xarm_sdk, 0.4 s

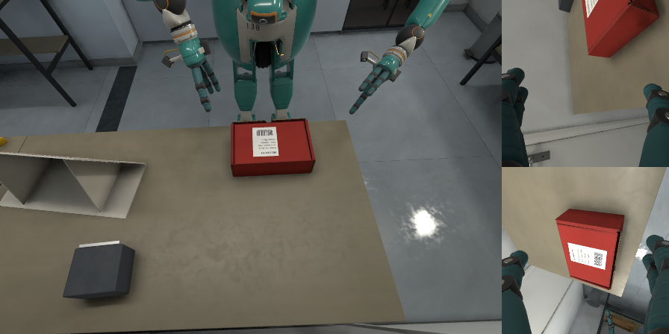R 456 -176 1010, 39 26 -88, -91 1 -41, 126, tips 0 -75 145, 12 74 147, -12 74 147. L 455 251 963, 65 -67 -36, -37 14 -92, 126, tips 0 76 145, 12 -74 147, -12 -74 147. Base. Camera 979 -64 1491, -51 -1 -86, 3 100 -4
right.set_servo_cartesian([455.9, -175.9, 1010.1, -155.2, 13.8, -84.1])
right.set_gripper_position(850)
right.move_thumb(0.0, -74.7, 145.2)
right.move_index(11.5, 74.1, 146.5)
right.move_middle(-11.5, 74.2, 146.6)
left.set_servo_cartesian([454.5, 251.4, 963.1, -111.5, -9.1, -132.2])
left.set_gripper_position(850)
left.move_thumb(0.0, 75.6, 145.2)
left.move_index(11.5, -74.2, 146.8)
left.move_middle(-11.5, -74.4, 146.9)
base.move(0.0, 0.0, 0.0)

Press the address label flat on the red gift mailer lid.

finish()
